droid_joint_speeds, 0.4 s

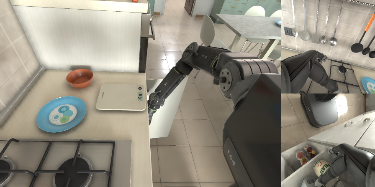R joints -4 75 -58 85 -38 9 15, 294 -470 123, 52 -35 -78, -5 90 -43, 81, tips 13 -7 104, 18 87 105, 3 88 105, -10 88 102, -24 87 86. L joints 81 52 -71 132 42 -71 127, 513 69 617, 35 -71 -61, -90 -44 0, 81, tips 13 10 103, 18 -89 104, 3 -89 105, -11 -90 102, -24 -88 86. Torso joints 730. Camera 346 75 883, -5 -72 -69, -100 1 6

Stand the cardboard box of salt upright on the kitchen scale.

[-0.67, -0.30, 1.05, 0.02, 0.40, -0.12, -0.28, 0.06, 0.000, -0.005, -0.003, 0.000, 0.001, -0.002, 0.000, 0.000, -0.004, 0.000, -0.005, 0.000, 0.000, -0.003, 0.003, 0.00, 0.00, 0.00, 0.00, 0.00, 0.00, 0.00, 0.00, 0.000, 0.000, 0.000, 0.000, 0.000, 0.000, 0.000, 0.000, 0.000, 0.000, 0.000, 0.000, 0.000, 0.000, 0.000, 0.000]
